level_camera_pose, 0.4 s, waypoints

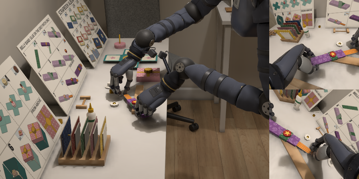R -67 714 1563, -1 100 -3, -91 -3 -41, 5, tips 15 37 124, 23 57 126, 6 57 125, -10 40 66, -21 39 60. L 15 712 1390, -16 90 39, 88 -5 47, 16, tips 14 -26 124, 15 -69 125, 6 -45 63, -10 -43 56, -22 -42 51. Camera 740, -1 41 91, 100 3 0
R483678641499600497409497459005t500500500i500500500m500500500r500500500l500500500 L504678597484590539588495547016t500500500i500500500m500500500r500500500l500500500

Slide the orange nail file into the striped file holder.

R484678638t502499500 L504678597484590540588495547001t501492498i502508499m500501500l501501501
